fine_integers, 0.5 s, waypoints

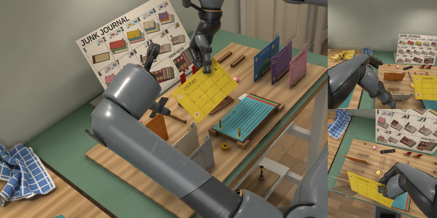R 493 90 1017, -49 55 -67, 69 -22 -69, 0, tips 16 41 123, 24 53 125, 6 52 124, -13 51 121. L 503 377 1087, -2 -61 -79, -98 -12 12, 96, tips 17 13 122, 29 -106 123, 6 -107 125, -18 -107 121. Base. Camera 58 865 1581, 49 -63 -61, -84 -52 -14
49274,9018,101701,-19716,-12183,1747,0,1640,4129,12267,2399,5295,12513,560,5243,12372,-1291,5089,12085,50290,37696,108726,19655,-16639,5435,9600,1685,1262,12196,2906,-10596,12350,560,-10688,12460,-1799,-10703,12098,0,0,0

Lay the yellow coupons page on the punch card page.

45565,919,98187,-17064,-7660,6352,0,2280,7660,10202,2199,2794,11162,560,4376,11920,-1208,4397,11811,50286,37665,108735,19660,-16643,5429,9600,1684,1262,12196,2906,-10596,12350,560,-10688,12460,-1799,-10704,12098,0,-2,0
